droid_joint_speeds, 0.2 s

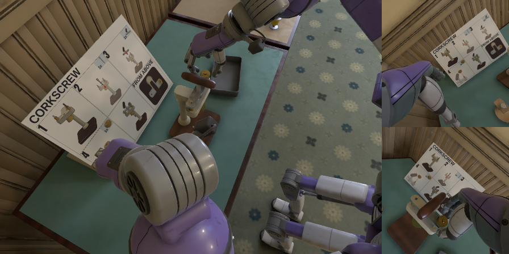R joints 142 36 -89 107 -103 75 -124, 552 -43 242, 0 0 -100, 95 32 0, 34, tips 15 23 124, 24 72 126, 6 72 126, -10 40 65. L joints 104 48 -23 109 60 -115 33, 530 275 297, 0 0 -100, -100 0 0, 96, tips 15 12 123, 21 -106 124, 4 -106 125, -13 -107 122. Torso joints 306. Camera 375 330 702, 25 -40 -88, -87 -48 -3

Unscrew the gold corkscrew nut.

[0.17, -0.41, -0.17, -0.04, -0.28, 0.83, 1.67, 0.64, 0.000, 0.000, 0.000, 0.000, 0.000, 0.000, 0.000, 0.000, 0.000, 0.000, 0.000, 0.006, 0.01, -0.01, -0.01, -0.01, 0.00, 0.00, 0.00, 0.00, 0.000, 0.000, 0.000, 0.000, 0.000, 0.000, 0.000, 0.000, 0.000, 0.000, 0.000, 0.000, -0.003]
